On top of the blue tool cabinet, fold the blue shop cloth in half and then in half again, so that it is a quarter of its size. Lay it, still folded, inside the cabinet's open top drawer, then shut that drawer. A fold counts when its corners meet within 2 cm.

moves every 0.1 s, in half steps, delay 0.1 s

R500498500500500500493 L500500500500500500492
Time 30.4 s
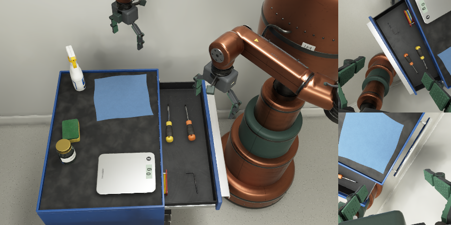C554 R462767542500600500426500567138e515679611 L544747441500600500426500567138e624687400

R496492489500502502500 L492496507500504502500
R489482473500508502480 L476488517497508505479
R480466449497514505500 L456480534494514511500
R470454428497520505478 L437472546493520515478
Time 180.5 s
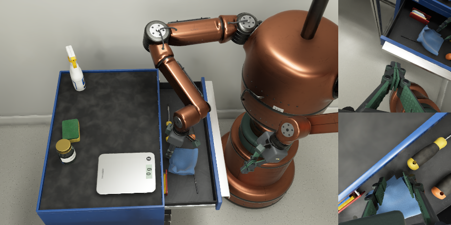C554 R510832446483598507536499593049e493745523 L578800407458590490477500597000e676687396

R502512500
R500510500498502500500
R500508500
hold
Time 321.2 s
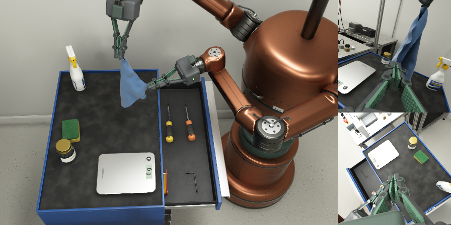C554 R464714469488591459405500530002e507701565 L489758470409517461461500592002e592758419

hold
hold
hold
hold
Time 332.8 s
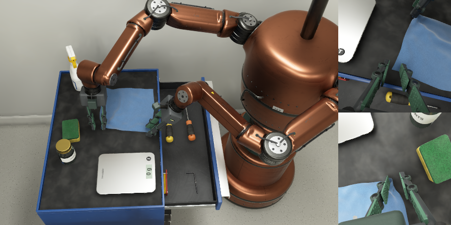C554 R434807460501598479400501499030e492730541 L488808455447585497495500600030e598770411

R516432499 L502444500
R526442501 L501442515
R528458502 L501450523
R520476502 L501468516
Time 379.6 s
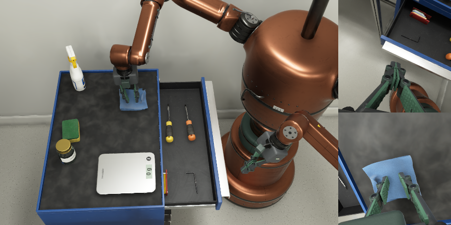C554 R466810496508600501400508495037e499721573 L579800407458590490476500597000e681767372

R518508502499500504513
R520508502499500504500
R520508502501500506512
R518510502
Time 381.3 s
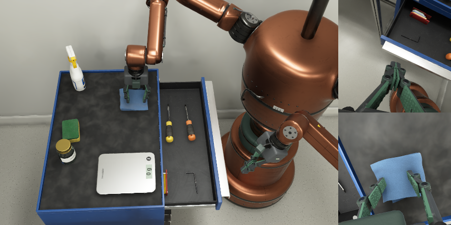C554 R472810496498600500400498495067e501721579 L579800407458590490476500597000e681768372

R509468508499500496490
R514474513500500498475
R519480518
R520482521500500500477
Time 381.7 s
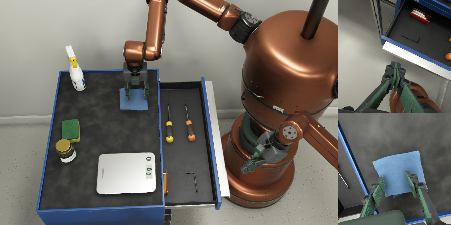C554 R473806498500600500400500495053e502720581 L579800407458590490476500597000e681767372

R518482520
R517484518
R512490513
hold
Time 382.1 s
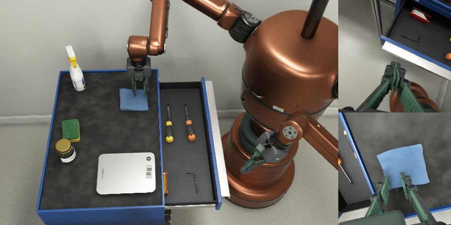C554 R476803501500600499400500495030e504720585 L579800407458590490477500597000e681767372

hold
hold
R501498494502530500497e497490485
R503498486504560501494
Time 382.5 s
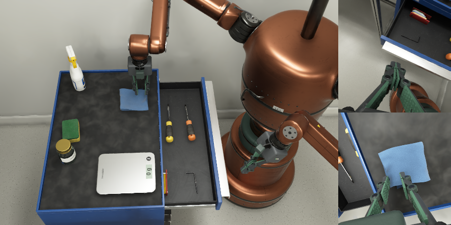C554 R477802502500600500400500495030e505720586 L579800407458590490476500597000e681767372

R504498480504582503500
R504500478505588505497 L500500500
R504500480505590505500
R504500478504592503497
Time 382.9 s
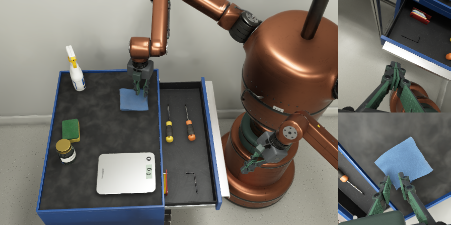C554 R477802499499600502406498535022e504719582 L579800407458590490476500597000e681768372

R503500478504592503500e490490467
R504500478503590505496e493484466
R503500478503590505500
R504500480503590505500
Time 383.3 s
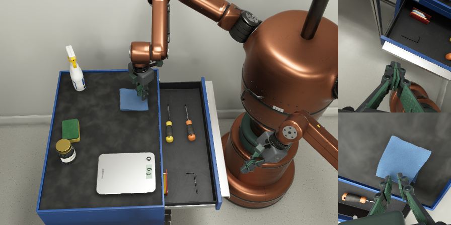C554 R478802495499600505438495579015e502717577 L578800407458590490476500597000e681768372

R504504482504584503500
R503508486504572503500
R502520490502548502500
R504528493502524502497
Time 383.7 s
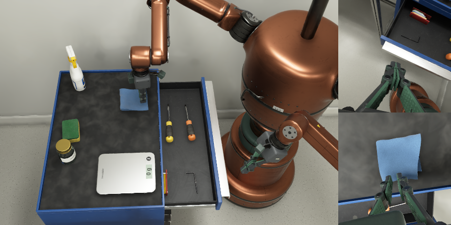C554 R478803492500600508484492598015e501716571 L578800407458590490476500597000e681768372

R503532496500508500497
R502530498
R500526500
R500518500
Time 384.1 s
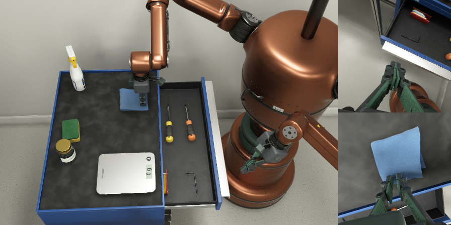C554 R479808491500600509495491599012e499717569 L578800407458590490476500597000e681768372

R500510500
R500506502500500500512
R501506506
R500504512500500500522
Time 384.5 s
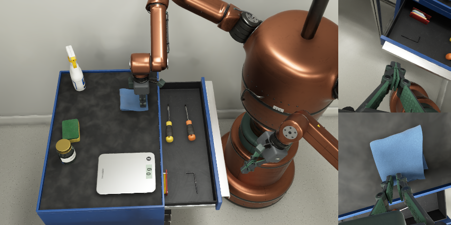C554 R479810491500600508495492600013e499718569 L579800407458590490476500597000e681768372

R501504516498500500500
R500506518496500499517
R500506518494500501500
R500506518494500501514
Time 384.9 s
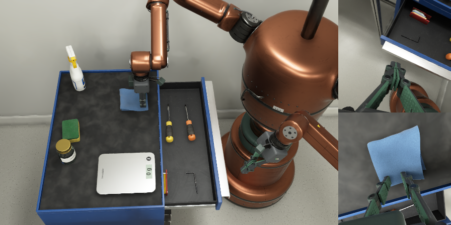C554 R479810493500600507495493600038e500718572 L579800407458590490476500597000e681768372

R500506520494500499500
R498508518494500499511
R498508518
R499508516496500499510
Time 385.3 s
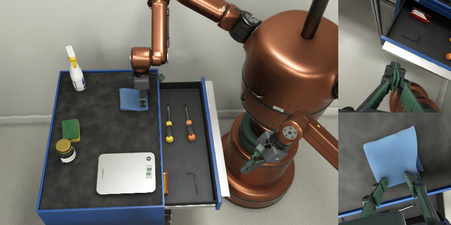C554 R478810496500600502495498600057e501719577 L579800407458590490477500597000e681768372

R501508516
R501508515496500499500
hold
R501506506
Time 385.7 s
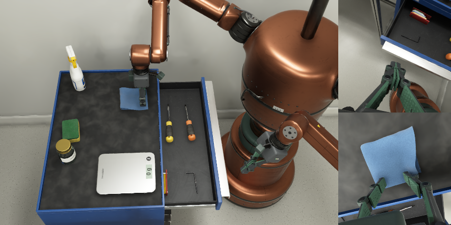C554 R478811498500600500495500600066e502720581 L579800407458590490477500597000e681768372

R499498504
R501486504
R500474502
R498464502502500500492
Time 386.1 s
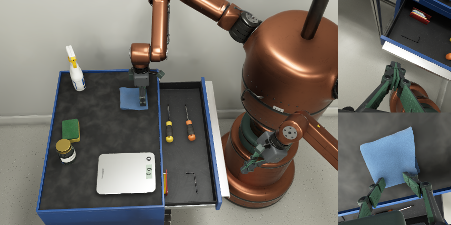C554 R478810499501600499495501600066e503720582 L578800407458590490476500597000e681768372

R489466504
R478474508500500500486
R467482511
R463484513500500500493e502494498
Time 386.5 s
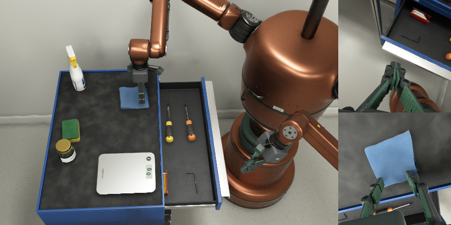C554 R477805499501600500495500600056e504719583 L578800407458590490477500597000e681768372

R465484513
R469486510
R480490508
hold
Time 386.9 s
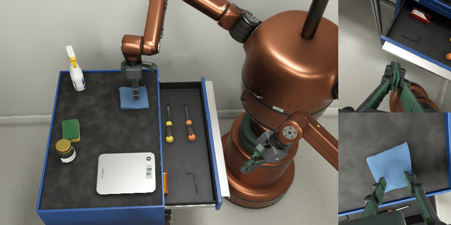C554 R471802501501600500495501600049e504719583 L578800407458590490476500597000e681768372

hold
hold
R507500506499496514494
R516500513498492528487
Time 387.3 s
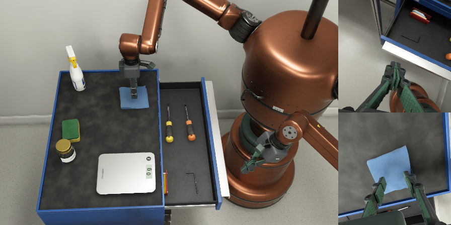C554 R469801502501600500495500600049e504719583 L578800407458590490476500597000e681768372

R523500519497490536500
R527498520496490540480
R525500517496490540500
R525504517498490538478
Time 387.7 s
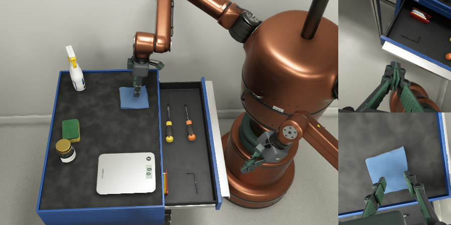C554 R472801504482598498490501599049e507721591 L579800407458590490477500597000e681768372

R523508515498492530500
R524514511498494520500
R523522507
R522526504
